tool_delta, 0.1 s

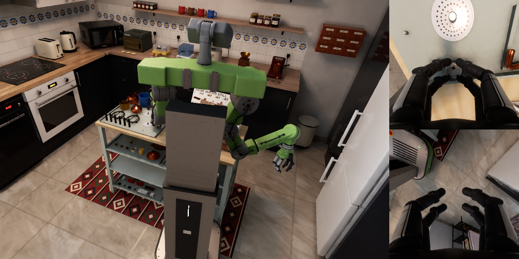R 582 997 1058, 3 100 -9, 96 0 27, 31, tips 18 -24 147, 18 23 146, -18 24 147, -18 -24 146. L -223 1071 1560, 0 100 0, 51 0 86, 6, tips 19 10 146, 18 -13 146, -18 -14 146, -18 12 146. Base. Camera 1109, 3 58 82, 100 -6 0

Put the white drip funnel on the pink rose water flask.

R500500500500500500499t500500500i500499500m500500500r500500500 L500500495500500500494t500495498i500507497m500507497r500492497 B500500500
